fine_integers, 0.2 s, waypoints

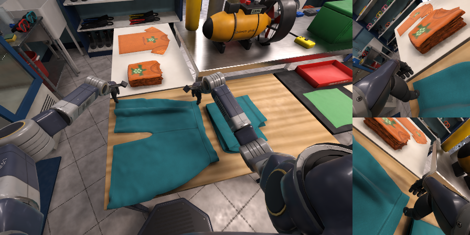R 629 -250 857, 0 -1 -100, 100 0 0, 46, tips 15 16 124, 21 78 126, 4 78 125, -13 78 122, -28 80 110. L 754 180 845, 8 0 -100, -100 1 -8, 48, tips 15 -16 125, 21 -79 125, 4 -78 126, -13 -79 122, -28 -81 109. Base. Camera 117 -26 1441, 57 -12 -81, -22 -98 0
62935,-24989,85686,22178,22193,-63,4611,1484,1647,12415,2109,7755,12553,370,7760,12518,-1270,7802,12176,-2797,8013,10956,75359,18009,84507,-21679,21920,-813,4778,1517,-1568,12467,2118,-7871,12534,375,-7823,12555,-1262,-7901,12160,-2772,-8077,10874,0,0,0

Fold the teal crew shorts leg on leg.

62918,-24964,84884,22179,22182,-50,4634,1462,1625,12413,2105,7771,12553,374,7767,12514,-1266,7822,12179,-2792,8033,10954,73685,17316,84492,-21808,22247,-304,4740,1491,-1561,12464,2121,-7829,12533,372,-7806,12556,-1262,-7801,12160,-2778,-8094,10851,11,17,-1
